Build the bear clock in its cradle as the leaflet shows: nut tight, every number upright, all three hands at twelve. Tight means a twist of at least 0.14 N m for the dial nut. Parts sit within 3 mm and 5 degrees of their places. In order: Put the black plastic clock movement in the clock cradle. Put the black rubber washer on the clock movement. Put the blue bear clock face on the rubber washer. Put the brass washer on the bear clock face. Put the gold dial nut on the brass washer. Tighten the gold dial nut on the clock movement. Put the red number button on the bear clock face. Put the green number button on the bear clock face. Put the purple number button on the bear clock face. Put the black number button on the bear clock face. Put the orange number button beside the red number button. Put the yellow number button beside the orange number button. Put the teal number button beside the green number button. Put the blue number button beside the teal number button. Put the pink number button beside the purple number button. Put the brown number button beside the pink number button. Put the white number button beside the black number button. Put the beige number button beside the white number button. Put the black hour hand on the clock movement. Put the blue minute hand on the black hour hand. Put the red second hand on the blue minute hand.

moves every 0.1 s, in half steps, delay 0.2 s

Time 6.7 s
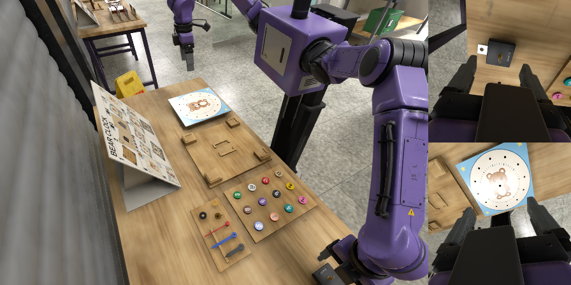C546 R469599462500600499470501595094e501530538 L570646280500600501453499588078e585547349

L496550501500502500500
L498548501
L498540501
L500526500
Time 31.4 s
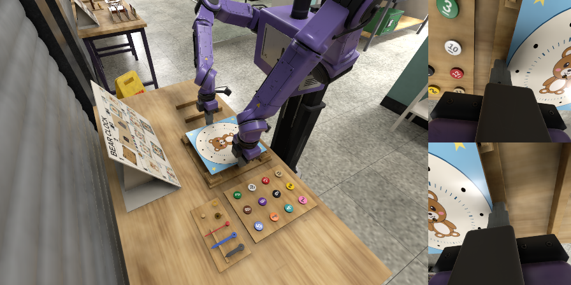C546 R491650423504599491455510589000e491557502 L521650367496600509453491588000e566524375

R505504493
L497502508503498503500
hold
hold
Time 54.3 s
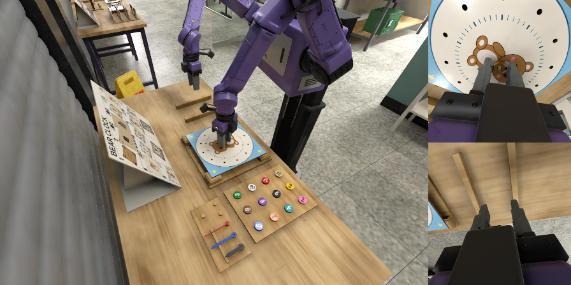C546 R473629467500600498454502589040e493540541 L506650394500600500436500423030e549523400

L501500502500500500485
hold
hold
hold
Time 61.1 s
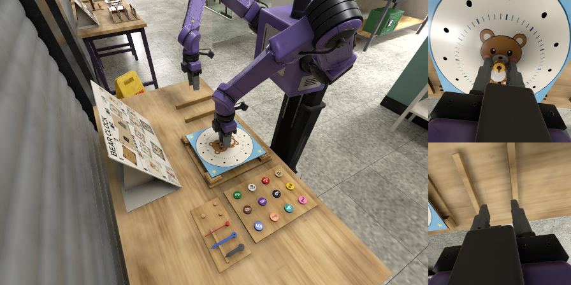C546 R473630467500600498454502589040e493540541 L507650395501600501449499586030e558533370

L500498500499364498500
L500500500499364498500e481476564
L500500500499372498500
L500500500498410501500
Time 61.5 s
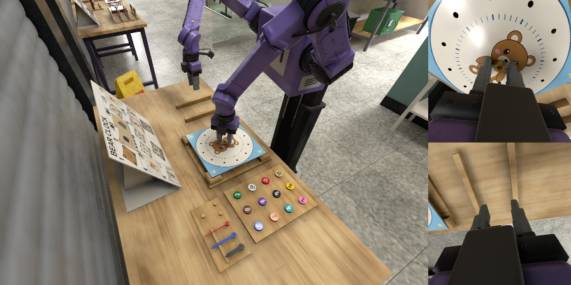C546 R473630467500600498454502589040e493540541 L506650395500600501403500523030e554527382

hold
hold
L500500500500498500500
hold
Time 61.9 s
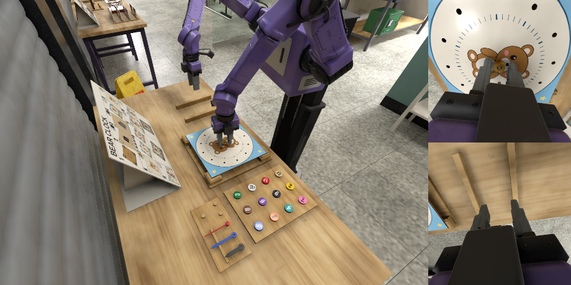C546 R473630467500600498454502589040e493540541 L506650395499600500403499474030e551524390

hold
L500500500500500500485
hold
hold
hold
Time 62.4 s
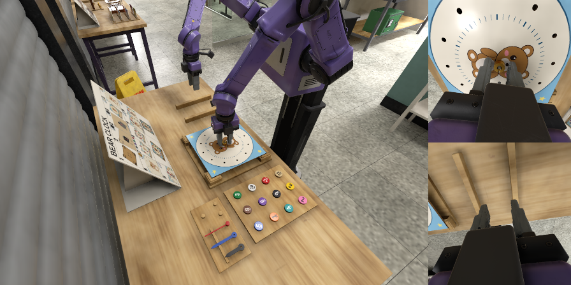C546 R473630467500600498454502589040e493540541 L506650395499600500404500474027e551524390

L501500502500524500500
L501500502500566500494
L500500500500604500500e515516444
L500500500502624499500
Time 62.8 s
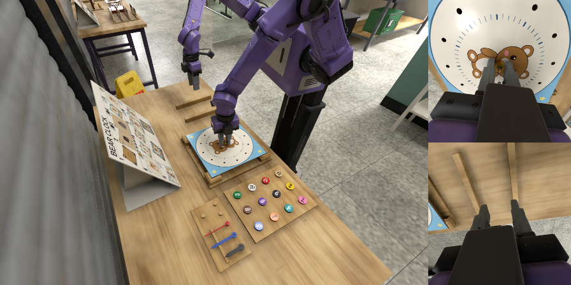C546 R473630467500600498454502589040e493540541 L506650395499600500403500476019e551524390

L500500500503628500500
L500500500503630500500e523532429
L500500500501630502500
L501500502500630500500e522540433
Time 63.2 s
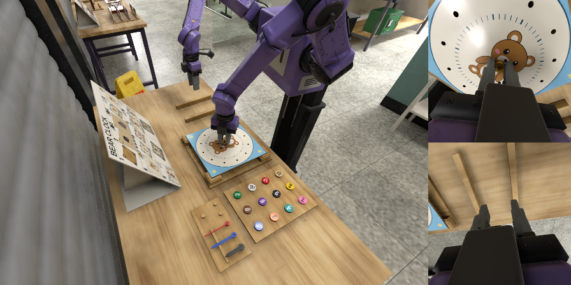C546 R473630467500600498454502589040e493540541 L506650395500600501409500541019e554528380

L501500502500630500500
L501500502502630499500
L500500500503630500500e521546445
L500500500503630500500
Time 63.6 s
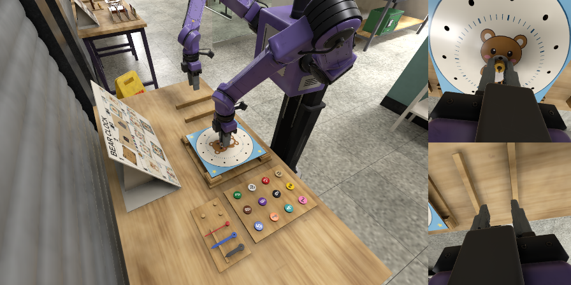C546 R473629467500600498454502589040e493540541 L506650395501600501463499593019e558534369

L500500500501632502500e522546452
L500500500500632500500
L501500502500632500500e517546462
L501500502500630500500
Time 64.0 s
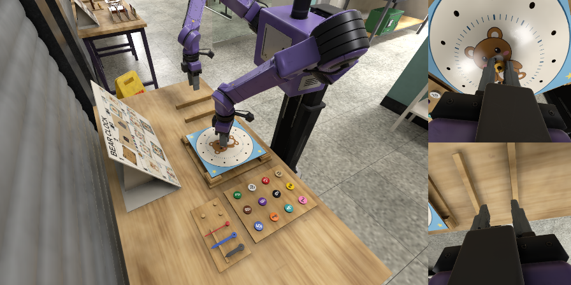C546 R473630467500600498454502589040e493540541 L507650395502600501539498592019e561541361

L501500502501630502500
L501500502503630500500e515538474
L500500500502632499500
L500500500500632500500e510540478
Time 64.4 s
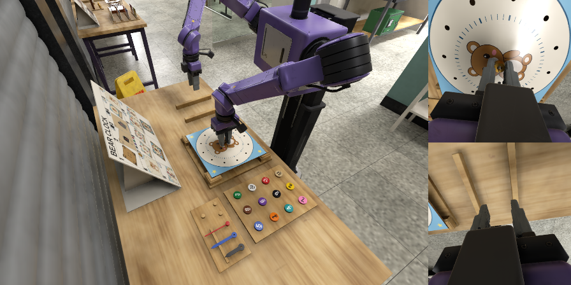C546 R473630467500600498454502589040e493540541 L507650394502600500593499538019e564548355

L500500500500632500500
L503500500501632502500
L503500500503630500500e511530485
L501500502503630500500
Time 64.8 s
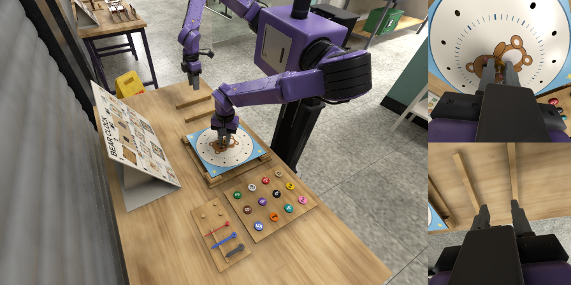C546 R473629467500600498454502589040e493540541 L507650394501600499592498462019e566555351

L501500502500632500500e508530488
L501500502500632500500
L501500502501632502500
L501500502503630500500
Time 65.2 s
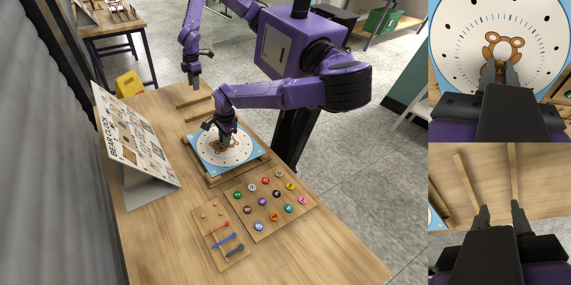C546 R473630467500600498454502589040e493540541 L506650394501600499539499408019e567559349

L501500502503632500500e508526491
L501498502502632499500
L503498500500608500500
L502498499500566500500
